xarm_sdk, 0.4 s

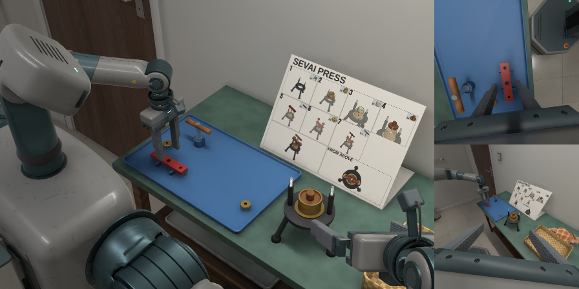R 390 -354 421, 44 69 -58, 76 -63 -16, 128. L 550 361 72, 0 0 -100, -100 -8 0, 54. Base. Camera -185 -649 1133, 52 56 -65, 71 -70 -4
right.set_servo_cartesian([390.1, -354.5, 420.9, -164.1, -53.2, 37.6])
right.set_gripper_position(850)
left.set_servo_cartesian([549.8, 360.9, 71.8, 180.0, -0.3, -85.7])
left.set_gripper_position(357)
base.move(0.0, 0.0, 0.0)

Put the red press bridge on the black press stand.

right.set_servo_cartesian([390.3, -354.8, 420.8, -164.0, -53.2, 37.6])
left.set_servo_cartesian([549.6, 363.8, 70.5, 179.9, 0.0, -85.8])
base.move(-0.1, -0.1, 0.0)
